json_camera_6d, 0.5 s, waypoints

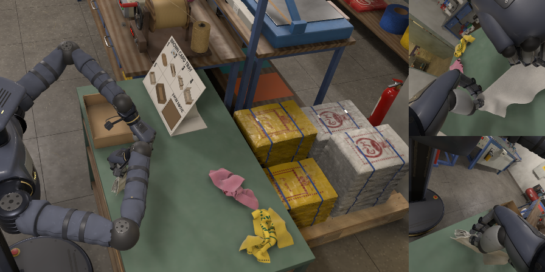R -327 143 1596, -8 66 75, -83 -46 32, 0, tips 15 34 125, 22 49 125, 4 47 125, -10 43 56, -22 42 51. L -245 58 1690, -6 64 77, -82 -47 32, 0, tips 16 -37 125, 25 -54 125, 8 -51 126, -10 -43 56, -22 -41 51. Base. Camera 2270, 11 -69 -72
{"right": {"position": [-0.327, 0.143, 1.596], "rotation": [-0.558, 0.589, -0.584, -0.825, -0.464, 0.321], "gripper": 0.000, "thumb": [0.015, 0.034, 0.125], "index": [0.022, 0.049, 0.125], "middle": [0.004, 0.047, 0.125], "ring": [-0.010, 0.043, 0.056], "little": [-0.022, 0.042, 0.051]}, "left": {"position": [-0.245, 0.058, 1.690], "rotation": [-0.564, 0.609, -0.557, -0.823, -0.468, 0.323], "gripper": 0.000, "thumb": [0.016, -0.037, 0.125], "index": [0.025, -0.054, 0.125], "middle": [0.008, -0.051, 0.126], "ring": [-0.010, -0.043, 0.056], "little": [-0.022, -0.041, 0.051]}, "base": [0.000, 0.000, 0.000]}

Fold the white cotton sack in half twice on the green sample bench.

{"right": {"position": [-0.254, 0.214, 1.594], "rotation": [-0.563, 0.582, -0.587, -0.822, -0.468, 0.324], "gripper": 0.000, "thumb": [0.017, 0.059, 0.115], "index": [0.021, 0.039, 0.120], "middle": [0.005, 0.035, 0.119], "ring": [-0.010, 0.043, 0.056], "little": [-0.021, 0.041, 0.052]}, "left": {"position": [-0.171, 0.129, 1.690], "rotation": [-0.566, 0.610, -0.555, -0.822, -0.473, 0.318], "gripper": 0.000, "thumb": [0.017, -0.061, 0.115], "index": [0.022, -0.045, 0.121], "middle": [0.005, -0.038, 0.119], "ring": [-0.010, -0.042, 0.056], "little": [-0.021, -0.040, 0.052]}, "base": [0.000, 0.000, 0.000]}
